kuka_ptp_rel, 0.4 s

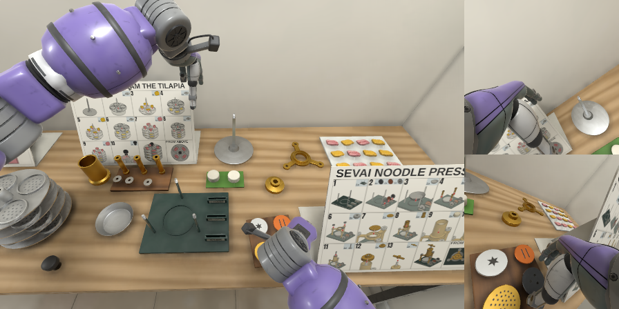R joints 1 18 -35 122 -30 -98 77, 297 -155 46, 1 -1 -100, 71 -71 2, 66, tips 15 6 125, 24 87 125, 6 87 125, -10 41 66. L joints 89 29 -69 85 49 -80 52, 597 97 318, 0 0 -100, -100 0 0, 96, tips 15 12 123, 23 -106 124, 6 -106 125, -10 -40 66. Torso joints 526. Base. Head 0 48. Camera 99 0 620, 67 0 -74, 0 -100 0

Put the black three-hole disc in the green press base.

R: PTP_REL {A1 -0.63, A2 -0.09, A3 0.04, A4 -3.28, A5 -0.25, A6 3.27, A7 1.79}
R: GRIP(66.6)
